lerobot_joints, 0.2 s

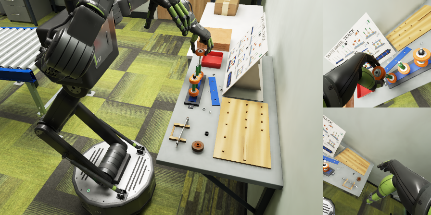R joints 126 36 -70 102 -87 109 -114, 405 -134 1281, 0 0 -100, 100 0 0, 96, tips 15 -12 123, 21 106 124, 4 106 125, -13 107 122, -28 104 102. L joints 103 72 -102 124 63 -67 59, 458 282 978, 0 0 -100, -100 0 0, 42, tips 15 -17 124, 24 -73 125, 7 -74 125, -10 -42 57, -21 -42 52. Torso joints 400. Base. Camera 595 -816 1599, -22 71 -67, 96 27 -3
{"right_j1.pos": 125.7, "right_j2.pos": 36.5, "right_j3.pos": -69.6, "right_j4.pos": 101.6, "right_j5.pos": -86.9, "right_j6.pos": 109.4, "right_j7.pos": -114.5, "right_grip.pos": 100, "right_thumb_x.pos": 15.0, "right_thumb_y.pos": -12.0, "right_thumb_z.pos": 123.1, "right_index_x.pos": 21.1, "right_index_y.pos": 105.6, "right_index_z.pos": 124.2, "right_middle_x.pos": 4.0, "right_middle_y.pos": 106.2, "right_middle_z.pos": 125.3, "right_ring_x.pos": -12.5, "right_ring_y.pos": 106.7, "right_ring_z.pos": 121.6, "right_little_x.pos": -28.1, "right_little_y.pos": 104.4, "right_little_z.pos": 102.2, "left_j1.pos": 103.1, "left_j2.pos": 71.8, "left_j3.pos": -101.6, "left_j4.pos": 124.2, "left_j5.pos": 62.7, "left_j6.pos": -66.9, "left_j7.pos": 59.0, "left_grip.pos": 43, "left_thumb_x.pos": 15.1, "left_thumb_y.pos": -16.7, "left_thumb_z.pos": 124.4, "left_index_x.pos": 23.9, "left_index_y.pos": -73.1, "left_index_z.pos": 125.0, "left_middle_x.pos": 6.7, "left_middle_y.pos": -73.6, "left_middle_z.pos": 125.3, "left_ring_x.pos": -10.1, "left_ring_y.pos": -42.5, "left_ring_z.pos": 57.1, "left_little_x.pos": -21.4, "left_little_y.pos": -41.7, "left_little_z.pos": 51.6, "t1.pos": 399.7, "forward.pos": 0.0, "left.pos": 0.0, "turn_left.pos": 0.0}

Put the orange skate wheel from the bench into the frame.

{"right_j1.pos": 125.7, "right_j2.pos": 36.5, "right_j3.pos": -69.6, "right_j4.pos": 101.6, "right_j5.pos": -86.9, "right_j6.pos": 109.4, "right_j7.pos": -114.5, "right_grip.pos": 100, "right_thumb_x.pos": 14.9, "right_thumb_y.pos": -11.9, "right_thumb_z.pos": 123.1, "right_index_x.pos": 21.1, "right_index_y.pos": 105.6, "right_index_z.pos": 124.2, "right_middle_x.pos": 3.9, "right_middle_y.pos": 106.2, "right_middle_z.pos": 125.3, "right_ring_x.pos": -12.6, "right_ring_y.pos": 106.7, "right_ring_z.pos": 121.6, "right_little_x.pos": -28.2, "right_little_y.pos": 104.3, "right_little_z.pos": 102.2, "left_j1.pos": 102.8, "left_j2.pos": 71.8, "left_j3.pos": -101.7, "left_j4.pos": 124.0, "left_j5.pos": 62.4, "left_j6.pos": -66.5, "left_j7.pos": 58.9, "left_grip.pos": 28, "left_thumb_x.pos": 15.3, "left_thumb_y.pos": -25.7, "left_thumb_z.pos": 123.4, "left_index_x.pos": 23.5, "left_index_y.pos": -69.7, "left_index_z.pos": 124.4, "left_middle_x.pos": 6.4, "left_middle_y.pos": -69.0, "left_middle_z.pos": 124.5, "left_ring_x.pos": -10.3, "left_ring_y.pos": -42.9, "left_ring_z.pos": 57.6, "left_little_x.pos": -21.0, "left_little_y.pos": -41.8, "left_little_z.pos": 51.4, "t1.pos": 399.7, "forward.pos": 0.0, "left.pos": 0.0, "turn_left.pos": 0.0}
